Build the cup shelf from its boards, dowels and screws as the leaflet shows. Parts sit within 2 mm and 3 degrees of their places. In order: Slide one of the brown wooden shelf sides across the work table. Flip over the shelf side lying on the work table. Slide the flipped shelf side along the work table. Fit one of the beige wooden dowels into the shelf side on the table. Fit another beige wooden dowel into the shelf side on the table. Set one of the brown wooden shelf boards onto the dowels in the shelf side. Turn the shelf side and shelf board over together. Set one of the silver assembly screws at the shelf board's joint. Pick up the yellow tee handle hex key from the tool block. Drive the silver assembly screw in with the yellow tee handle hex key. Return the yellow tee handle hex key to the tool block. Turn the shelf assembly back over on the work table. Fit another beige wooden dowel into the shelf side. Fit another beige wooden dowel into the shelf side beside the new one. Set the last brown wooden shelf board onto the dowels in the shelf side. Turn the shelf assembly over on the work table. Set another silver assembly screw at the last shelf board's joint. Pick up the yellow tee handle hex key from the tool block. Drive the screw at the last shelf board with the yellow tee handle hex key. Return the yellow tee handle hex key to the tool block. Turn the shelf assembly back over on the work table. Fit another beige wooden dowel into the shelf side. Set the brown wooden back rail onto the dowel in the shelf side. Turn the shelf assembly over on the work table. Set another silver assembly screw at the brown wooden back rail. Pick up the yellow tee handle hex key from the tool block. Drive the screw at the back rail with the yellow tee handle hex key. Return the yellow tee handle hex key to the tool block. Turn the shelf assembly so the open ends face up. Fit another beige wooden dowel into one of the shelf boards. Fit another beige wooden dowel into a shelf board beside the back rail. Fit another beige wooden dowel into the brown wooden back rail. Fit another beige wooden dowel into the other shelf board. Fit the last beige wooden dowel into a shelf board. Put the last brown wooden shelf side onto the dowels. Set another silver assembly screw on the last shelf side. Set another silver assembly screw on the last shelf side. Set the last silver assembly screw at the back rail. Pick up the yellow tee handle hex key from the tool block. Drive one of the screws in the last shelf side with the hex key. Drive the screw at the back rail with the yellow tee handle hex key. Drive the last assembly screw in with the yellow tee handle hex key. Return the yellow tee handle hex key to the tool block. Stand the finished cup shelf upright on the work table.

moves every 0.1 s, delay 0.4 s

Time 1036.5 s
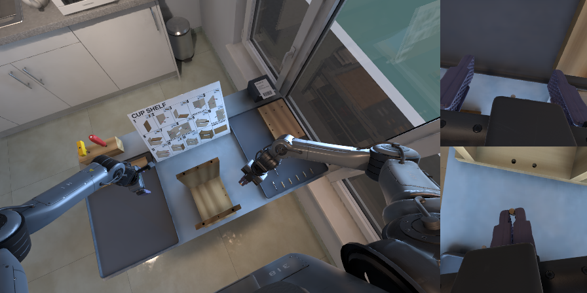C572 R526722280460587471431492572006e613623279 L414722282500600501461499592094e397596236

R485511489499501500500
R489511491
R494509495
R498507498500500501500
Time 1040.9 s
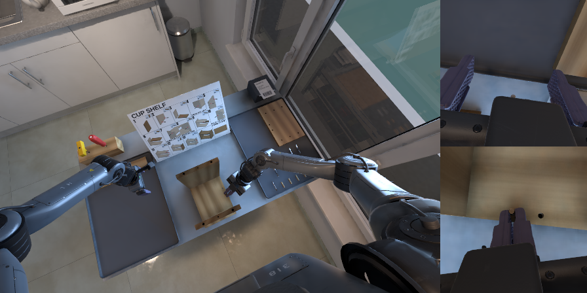C572 R510735270454581464437499578006e598635274 L414722282500600501461499592094e397596236

hold
R500508500
R500509500
R500509500501501498500
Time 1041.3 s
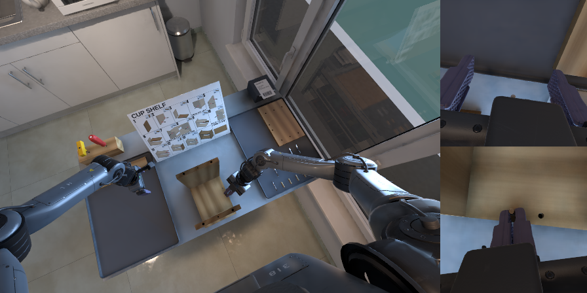C572 R510736270454581463437499577006e597635274 L414722282500600501461499592094e397596236

R500510500
hold
R500511500
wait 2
R500510499
R500508500
R500505500
R500502500501501498517
R500500500
R500499500
R500498500500500499500
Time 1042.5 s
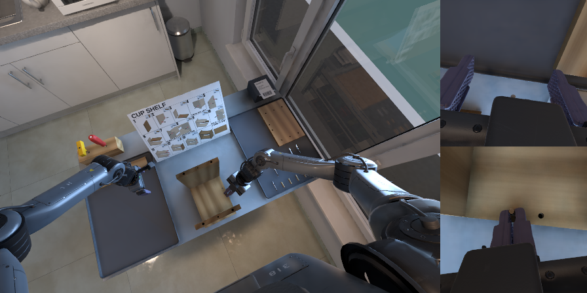C572 R510736270454581463437499578006e598635274 L414722282500600501461500592094e397596236

R501497501
R504494504
R506489505
R510484508
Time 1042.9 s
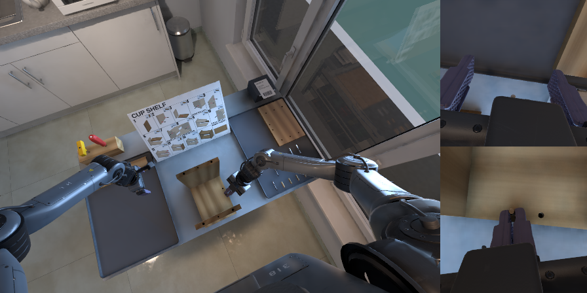C572 R510735270455582464437499578012e598635274 L414722282500600501461499592094e397596236

R512482509502499501533
R512485509505497503500
R511490507508494505500
R510493507511493507500
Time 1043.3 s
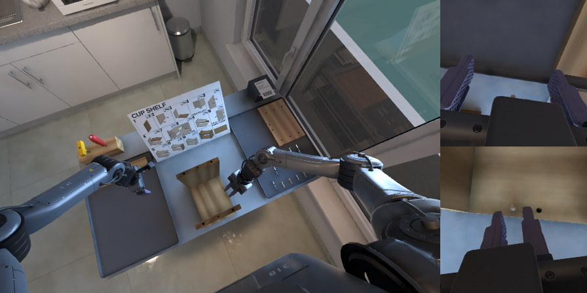C572 R512731272455582464437500578023e600633275 L414722282500600501461499592094e397596236

R510494507513492509500
R510494506514491509500
R509494506514492509500
R508495506514492509500
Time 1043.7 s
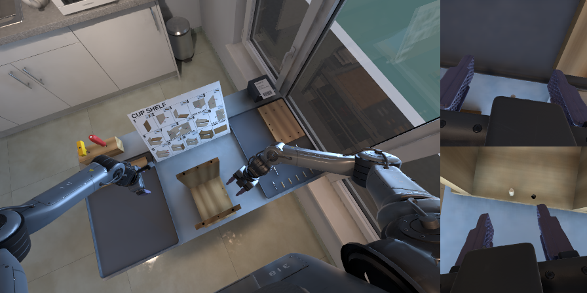C572 R517725275453583469433489573056e608628276 L414722282500600501461499592094e397596236

R509495506514492509500
R509494506514492509500
R510493506514492508500
R509493507514492508500
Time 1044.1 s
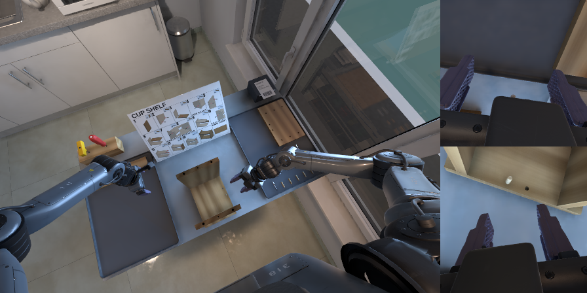C572 R521723278445581480427465559056e617623274 L414722282500600501461500592094e397596236

R508493506514492509500
R508493505514491509500
R510494505514491509500
R510494506514492509500
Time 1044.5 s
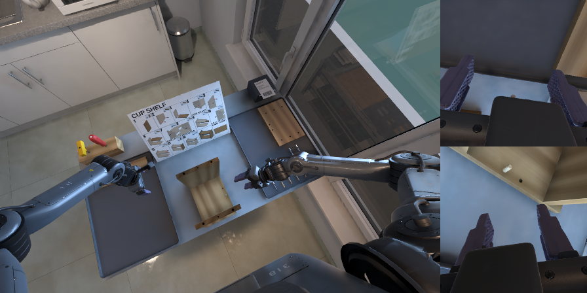C572 R526720281437577490427445539056e624619271 L414722282500600501461500592094e397596236

R509494506512493508500
R505496503507496505500
hold
R499500500501500500500
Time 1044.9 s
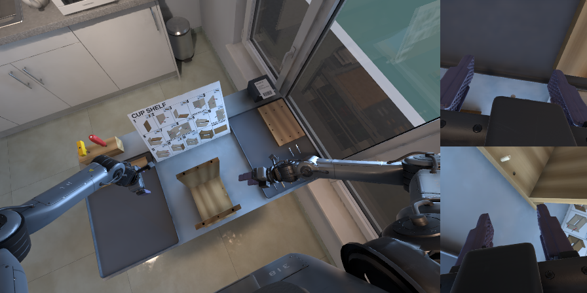C572 R530717284428569497432429516056e629614269 L414722282500600501461499592094e397596236

hold
hold
R504497502505496504500
R508494504511492508500
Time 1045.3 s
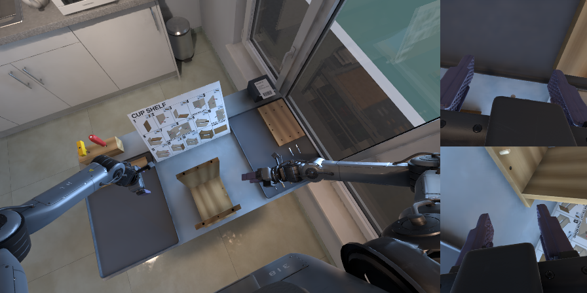C572 R532715285424565499435424505056e631612269 L414722282500600501461499592094e397596236

R510493505514492508500
R508494504514492508500
R507495502514492509500
R507496502514492509500
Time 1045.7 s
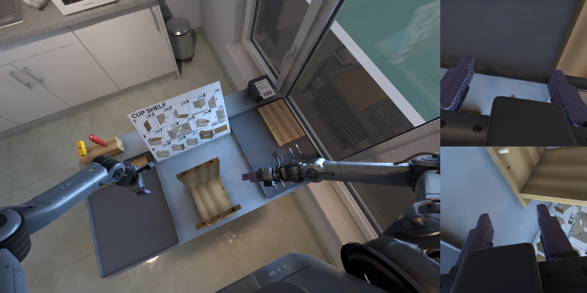C572 R533714286421561500439421498056e632612268 L414722282500600501461499592094e397596236

R508496501514491509500
R507496502514491509500
R507496502514492509500
R507497501514492509500
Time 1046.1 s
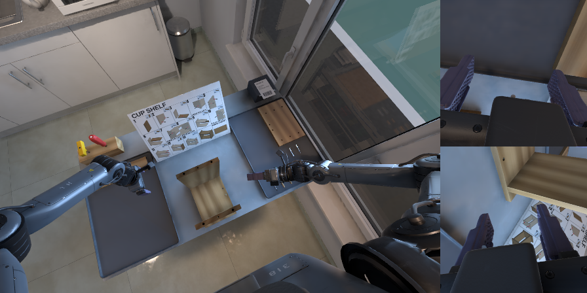C572 R536712287414551501451417473056e633611267 L414722282500600501461499592094e397596236

R508497501514492508500
R508496501514492508500
R508497500513492509500
R507497500513491509500
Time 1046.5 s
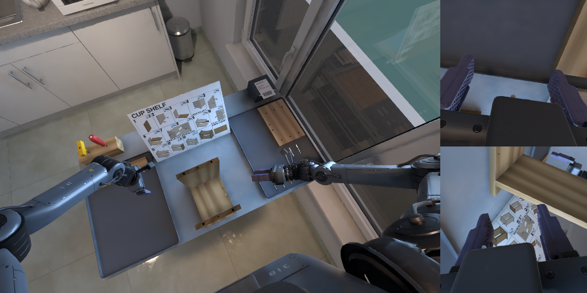C572 R540710288408538499467420449056e633612267 L414722282500600501461499592094e397596236

R507496501514491508500
R508496502514492508500
R509497500514492509500
R508497500514492509500
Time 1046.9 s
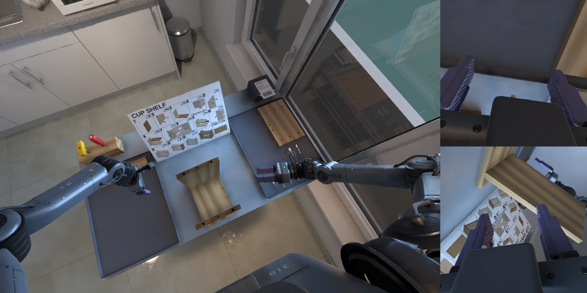C572 R543709288404526494485430430056e631613267 L414722282500600501461499592094e397596236

R508496500513492508500
R508496500513491508500
R508497500514491509500
R508497500514492509500
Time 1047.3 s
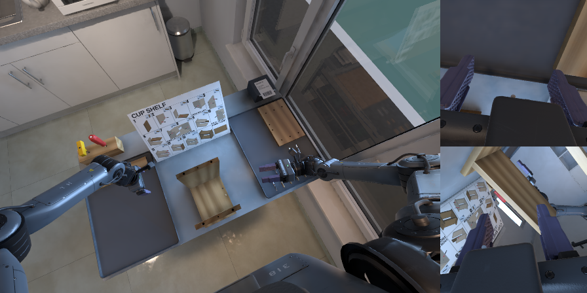C572 R547707288402516486503447415056e628616269 L414722282500600501461499592094e397596236

R508497500514492509500
R509497500514491508500
R508497500513491508500
R508497499512492508500
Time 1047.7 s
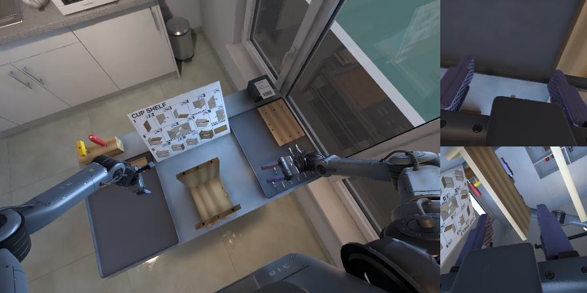C572 R550705288403507476521468408056e625618272 L414722282500600501461499592094e397596236

R506499498509494506500
R503500499506497504500
R501500500503499502500
hold
